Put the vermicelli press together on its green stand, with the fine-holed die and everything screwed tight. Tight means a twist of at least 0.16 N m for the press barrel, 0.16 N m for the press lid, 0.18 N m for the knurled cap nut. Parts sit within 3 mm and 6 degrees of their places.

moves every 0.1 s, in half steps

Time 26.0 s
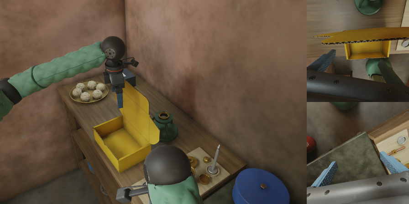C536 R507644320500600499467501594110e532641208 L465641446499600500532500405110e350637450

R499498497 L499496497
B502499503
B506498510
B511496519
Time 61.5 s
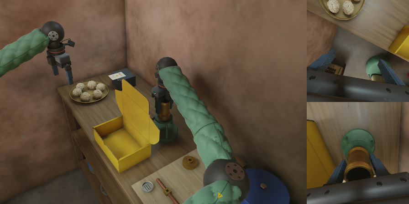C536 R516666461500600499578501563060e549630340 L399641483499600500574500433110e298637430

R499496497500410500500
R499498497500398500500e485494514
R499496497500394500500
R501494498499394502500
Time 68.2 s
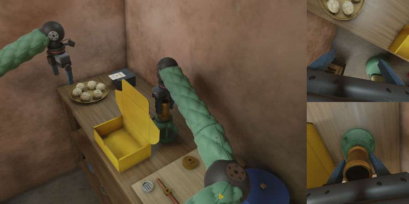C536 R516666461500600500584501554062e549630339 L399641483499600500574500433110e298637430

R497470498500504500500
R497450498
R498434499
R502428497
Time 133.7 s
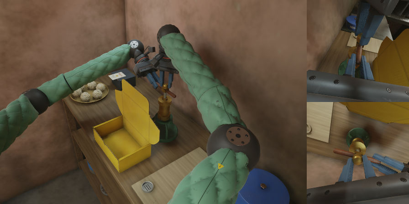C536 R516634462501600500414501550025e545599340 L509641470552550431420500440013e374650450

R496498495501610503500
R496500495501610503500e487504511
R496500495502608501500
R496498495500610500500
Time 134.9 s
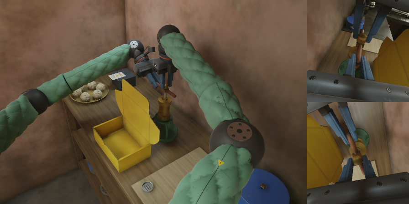C536 R516634461500600500587500550025e545594338 L509641471552550431420500440013e374650450

hold
R500496496500500500500
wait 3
R499496497500500500514
R499496497500500500511
hold
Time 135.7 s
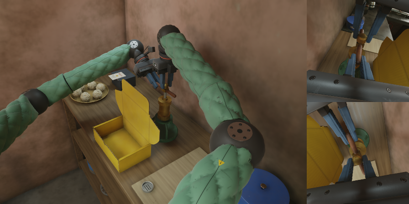C536 R516634461500600500587500550025e546594338 L509641471552550431420500440013e374650450

hold
R500498496500498500500
R499498495500478500500
R498498496499452502500
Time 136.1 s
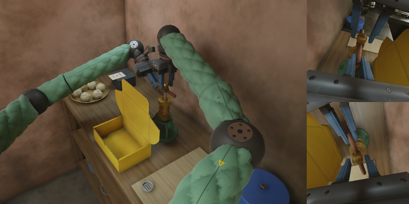C536 R516634461500600499583500556036e546594338 L509641471552550431420500440013e374650450

R498498499499426502500
R501498498502408501500e487516513
R500496496502400501500
R500494496500396500500 L497496501
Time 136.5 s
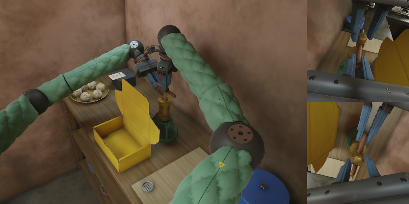C536 R516634461500600499531501595036e546596338 L509641471552550431420500440013e374650450

R499498497500394500500e484520519
R499498497500396500500
R499498497500396500500e485514514
R499500497500396500500
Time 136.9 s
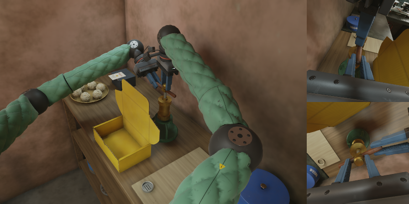C536 R516634461500600499452501588036e546597339 L509641471552550431420500440013e374650450

R500496496500396500500
R500496496500396500500e486518515
R499498497502394501500
R499496497500396500500e485514514
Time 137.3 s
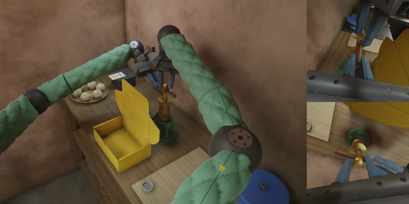C536 R515634461500600500403500526036e546600339 L509641471552550431420500440013e374650450

R499498497500398500500
R499496497500396500500e485514514
R500498496500396500500
R500494496500396500500e485512514
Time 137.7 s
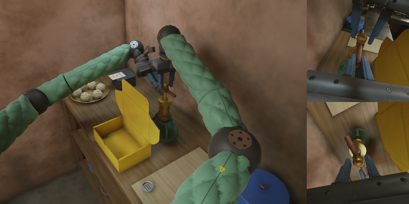C536 R516634461500600500414500449036e546601339 L509641471552550431420500440013e374650450

R500496496500396500500
R499496497500394500500e485512514
R499498497500396500500
R499498497502398501500
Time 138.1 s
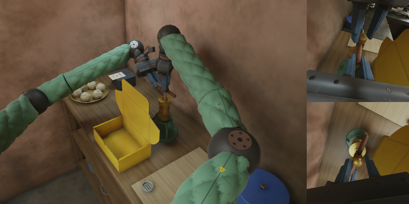C536 R516634461500600500477500403036e546601339 L509641471552550431420500440013e374649450

R499500497502396501500e486514515
R499496497500396500500
R499494497500394500500e482508515
R499498497500394500500
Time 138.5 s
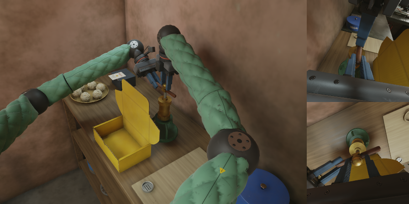C536 R516634461499600500554500416036e546602340 L509641471552550431420500440013e374650450

R500496496502394501500
R500498496502394501500e488508512
R502498497500396500500
R499496497500406500500
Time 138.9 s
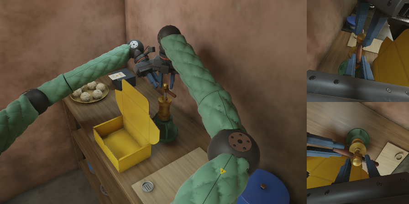C536 R516634461499600500598501481036e546603340 L509641471552550431420500440013e374650450

R498498496500434500500
R500496496500462500464
R499496497502484501500
R499496497
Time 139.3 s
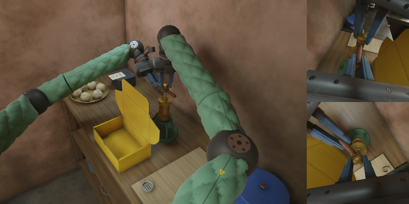C536 R516635461499600500599501515025e546604340 L509641471552550431420500440013e374650450

hold
R499496497500512500500
R499496497500534500500e485502510
R499496497500558500500
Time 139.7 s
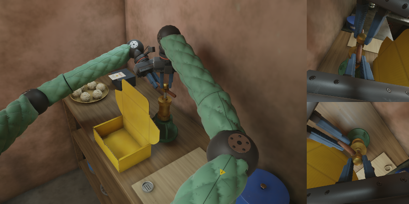C536 R516635461499600500600501503024e546603340 L509641471552550431420500440013e374650450

R500496496500584500500
R500496496500600500500e487502511
R502496497500604500500
R500496496500604500500
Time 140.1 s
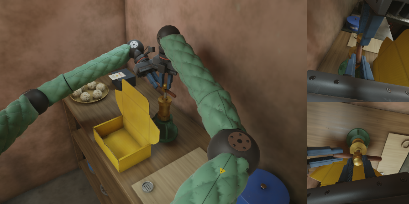C536 R515635461500600500578501437024e546602340 L509641471552550431420500440013e374650450

R502496497500604500500e485506514
R503496495500604500500
R503496495500604500500e486504512 L495494501
R503496495499606502500
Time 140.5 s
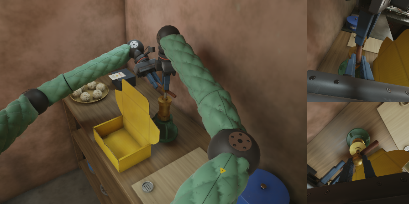C536 R515635461500600501509501400024e546602339 L509641471552550431420500440013e374650450

R503496495499604502500e484504516
R504496493498602499500
R502496492498606499500
R502496492497604501500e483504513
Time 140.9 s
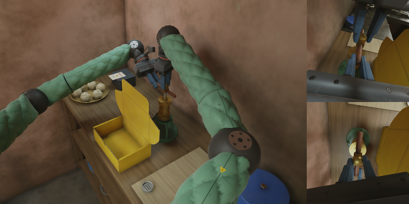C536 R515635461500600501435501424024e547602339 L509641470552550431420500440013e374649450

R502496492497606501500e482500515
R502496492497606501500e483502513
R501496491497604501500e484502511
R501496491497606501500e483504513
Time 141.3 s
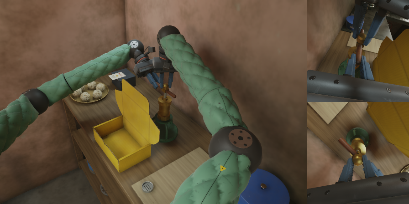C536 R515635462501600501400501495024e546599339 L509641470552550431420500440013e374650450

R500496493497602501500e482508515
R498496492497602501500
R498496492499604502500e485506514
R498496492499606502500 L497496505500498500500
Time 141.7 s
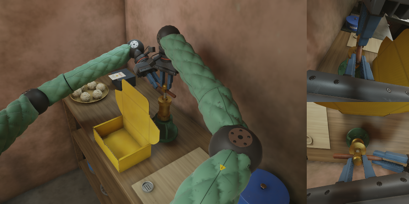C536 R516635461501600500427500568024e546598338 L509641470552550431420500440013e374650450

R497498493499604502500e484508516
R497498493499604502500
R497498493499604502500e485506514
R497498493499604502500
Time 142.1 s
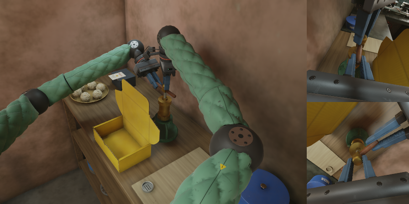C536 R516635461501600500498500600024e546597338 L509641470552550431420500440013e374650450

R499498495499606502500e484500511 L496494502
R499498495499608502500
R498498496499600502500
R498498496499582502500e483504513
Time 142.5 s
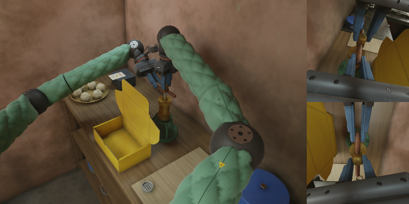C536 R516635461500600500570500572024e546596338 L509641471552550431420500440013e374650450

R499498497499558502500
R499498497500528500500
hold
hold
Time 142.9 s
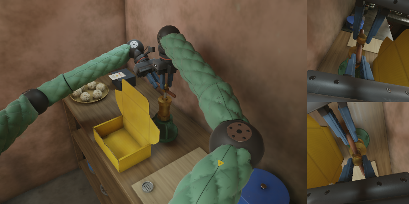C536 R516635461500600499586500551024e545594338 L509641471552550431420500440013e374650450

R500498496500500500514
R500498496502500501512
hold
R499496497500500500500
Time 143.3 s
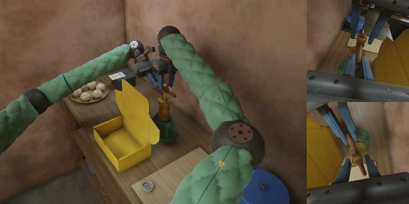C536 R516635461499600500586501551036e546594338 L509641471552550431420500440013e374650450

hold
R498496496500480500500
R500496496500452500500
R502496497500424500500
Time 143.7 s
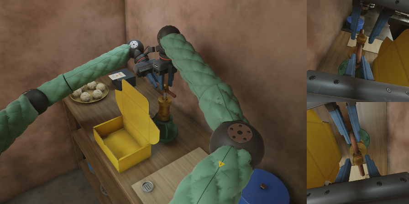C536 R516635461500600499576501565036e546595338 L509641471552550431420500440013e374650450

R499496497500406500500e484520519
R499496497500400500500
R499496497502396501500e487514513
R500498496500394500500
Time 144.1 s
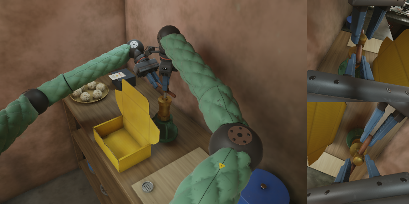C536 R516635461500600499511501599036e546597338 L509641471552550431420500440013e374650450

R500494496500394500500
R498496496500394500500e485518517
R499498497500396500500
R499496497500396500500e484516516
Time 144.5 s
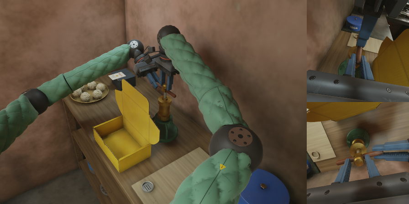C536 R516634461500600499436501577036e546598339 L509641471552550431420500440013e374650450

R499498497500396500500
R499496497500394500500e485514514
R500496496500396500500
R500494496500396500500
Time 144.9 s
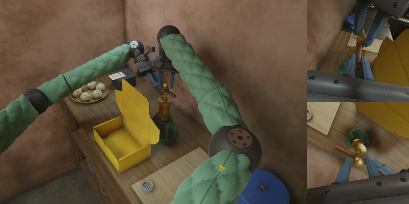C536 R515634461501600500400501507036e546600339 L509641471552550431420500440013e374650450

R500498496500394500500e485518517
R499496497500394500500
R499496497500394500500e484512516
R499498497500396500500
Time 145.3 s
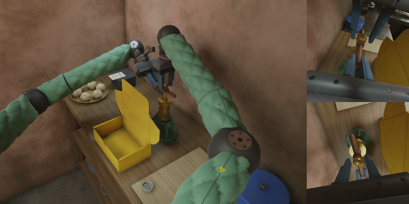C536 R516634461500600500426500433036e546601339 L509641471552550431420500440013e374650450

R500496496500396500500e486510512
R500498496500394500500
R500496496502396501500
R498498496502394501500e487514513
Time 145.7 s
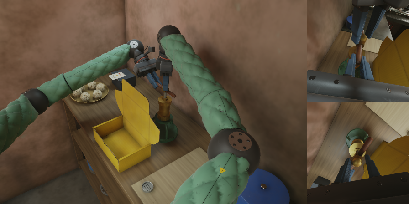C536 R516634461500600500497500400036e546602339 L509641471552550431420500440013e374650450

R499496497500394500500
R499496497500394500500e483508513
R499498497500396500500
R500496496500396500500
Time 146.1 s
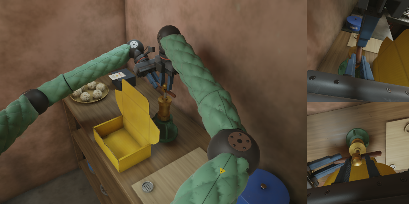C536 R516635461500600500570500428036e546602340 L509641471552550431420500440013e374650450

R499496497500394500500e486514512
R499496497502396501500
R499496497502406501500e487506511
R500498496500436500500
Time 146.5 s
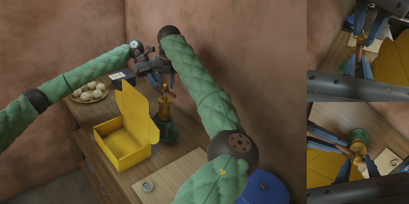C536 R516635461499600500600501497036e546603340 L509641471552550431420500440013e374650450

R499494497500462500464
R498496496500484500500
hold
hold
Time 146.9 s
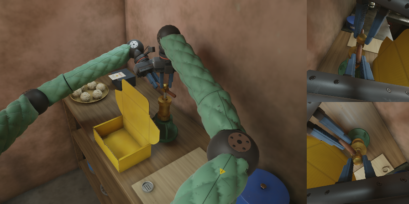C536 R516634461499600500599501515025e546603340 L509641471552550431420500440013e374650450

hold
hold
R499496497500510500500
R499496497500532500500
R500496496500560500500
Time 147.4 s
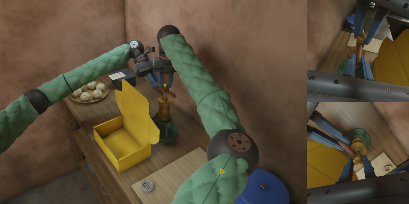C536 R516634461500600500600500504025e546603340 L509641471552550431420500440013e374650450

R500496496500586500500e487504511
R500496496500598500500
R502496497500602500500
R502496497500604500500e485506510
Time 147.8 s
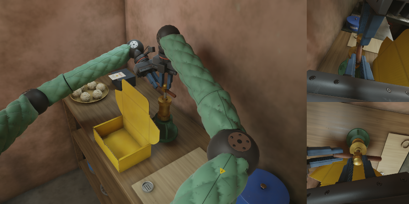C536 R515634461500600500578500437025e546603340 L509641471552550431420500440013e374650450

R503496495500604500500
R503496495500604500500
R503496495500604500500e487502511
R503496495500606500500
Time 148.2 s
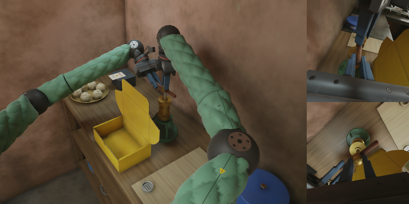C536 R515634461500600501509501400025e546602339 L509641471552550431420500440013e374650450

R504496493498604499500
R504496493497606501500e483504513
R504496493497604501500e483500513
R504496493498606499500e484502511
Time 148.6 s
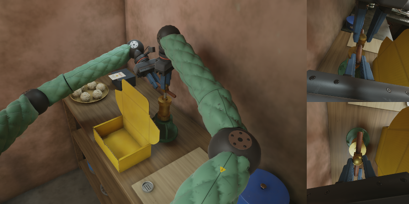C536 R515634461500600501435501424025e546601339 L509641470552550431420500440013e374650450

R504496493498606499500e484504511
R502496492497606501500e483504513
R501496494497604501500
R501498494497604501500
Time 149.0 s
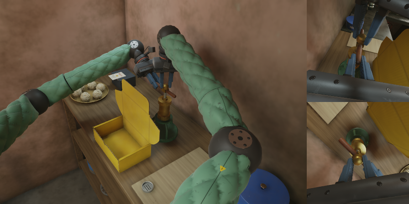C536 R515635462500600501400500494024e546600339 L509641470552550431420500440013e374650450

R501498494497604501500e483506513
R500498493497604501500
R500498493498604499500
R500496493500604500500e487502511
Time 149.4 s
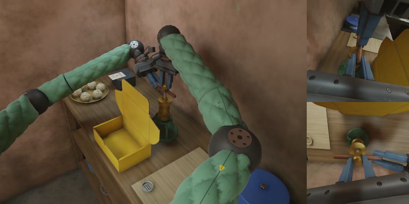C536 R516635462501600500427500568024e546599339 L509641470552550431420500440013e374650450

R500496493499604502500
R500498493499604502500
R499498495499604502500e484504516
R499498495497604501500
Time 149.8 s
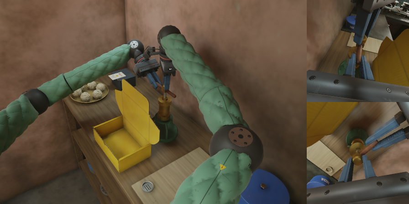C536 R516635461500600500498500600024e546597338 L509641470552550431420500440013e374650450

R499498495498606499500e482502515
R499498495500606500500
R500498496500600500500e485506514
R500498496499580502500
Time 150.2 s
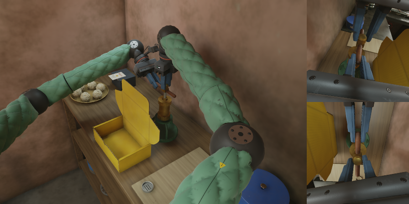C536 R516635461500600500569500572024e546596338 L509641471552550431420500440013e374650450

R499498497499558502500
R500496496500532500500
hold
hold
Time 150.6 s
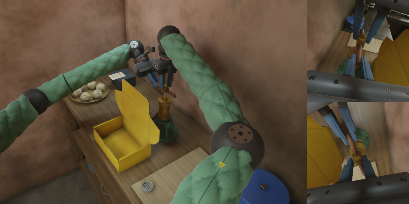C536 R516635461500600500586500550024e546595338 L509641471552550431420500440013e374650450

R500496496500500500514
R500496496500500500512
Re484506516
hold
R498498496500492500500
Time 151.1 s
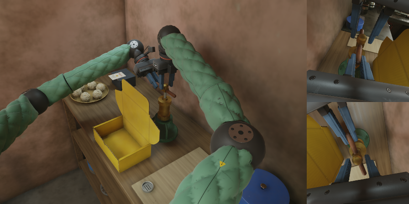C536 R516634461500600500587500550036e546595338 L509641471552550431420500440013e374650450

R498498496500468500500
R499498497500442500500
R499496497500418500500e484514516
R499496497500400500500
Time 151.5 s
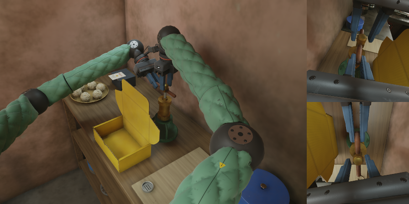C536 R516635461500600500559501581036e546596338 L509641471552550431420500440013e374650450

R499494497500396500500
R499498497500396500500e485520517
R500498496500394500500
R500498496500396500500e486516515
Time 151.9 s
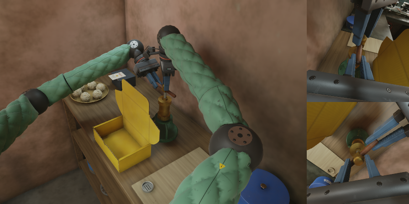C536 R516635461500600499482501598036e546598339 L509641471552550431420500440013e374650450

R499498497500396500500
R499496497500394500500
R499496497500394500500e484516516
R499496497500396500500
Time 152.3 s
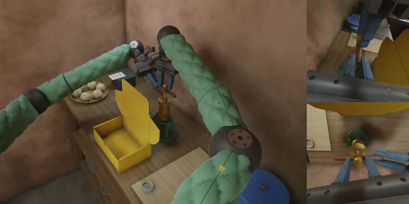C536 R515635461500600500417501556036e546599339 L509641471552550431420500440013e374650450

R499496497500394500500e484514516
R499498497500394500500
R499496497500396500500e485514514
R500496496500394500500
